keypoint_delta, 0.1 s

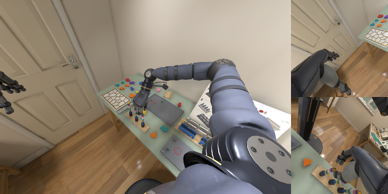R -16 476 375, 0 100 -1, -54 -1 -84, 24, tips 15 27 124, 23 66 126, 6 66 125, -10 40 67, -21 39 59. L -442 229 235, 0 100 0, 51 0 -86, 96, tips 15 12 123, 21 -106 124, 4 -106 125, -13 -107 122, -28 -104 102. Base. Head -31 44. Camera 668, 0 69 72, 100 0 0

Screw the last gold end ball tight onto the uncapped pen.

R498499499482500505522501500t500500500m500500500r500500500l500500500 L499500500500500499501500499 B500500500 E501500
